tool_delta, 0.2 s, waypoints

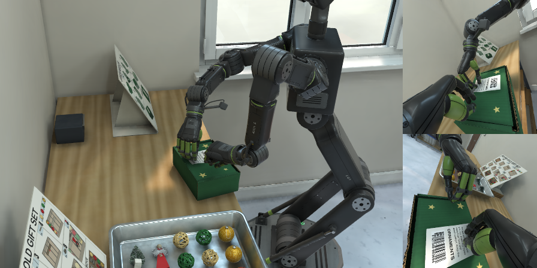R -4 897 1374, 4 100 -6, -29 -5 -96, 7, tips 15 36 124, 21 57 125, 4 58 125, -13 58 122, -28 60 110. L 66 872 1289, -24 90 36, 73 41 -55, 3, tips 15 -38 123, 23 -56 125, 6 -55 125, -10 -40 66, -21 -39 59. Base. Camera 1791, 1 51 86, 100 -2 0

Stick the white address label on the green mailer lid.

R499496509502501500503t500501501i500501500m500509505r500500500l500500500 L484506510495500502501t500501501i500499500m500499500r500500501l500500500 B500500500
